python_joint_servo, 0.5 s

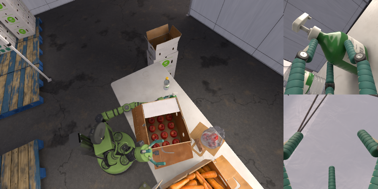R joints 147 -4 67 35 137 25 106, 461 -396 766, 64 -30 71, 66 69 -30, 102. L joints 91 7 -109 28 -10 -20 -92, 872 152 83, 100 -2 4, 0 -87 -50, 57. Torso joints 385. Camera 410 -477 1455, 11 50 -86, 92 -37 -10
right.servo_j([2.573, -0.073, 1.175, 0.618, 2.384, 0.430, 1.855])
right.gripper.move(0.102)
left.servo_j([1.596, 0.121, -1.897, 0.480, -0.169, -0.353, -1.614])
left.gripper.move(0.057)
torso.move(0.385)

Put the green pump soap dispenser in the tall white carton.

right.servo_j([2.574, -0.074, 1.175, 0.622, 2.386, 0.432, 1.851])
left.servo_j([1.672, 0.341, -1.912, 0.928, -0.108, -0.577, -1.678])
left.gripper.move(0.050)
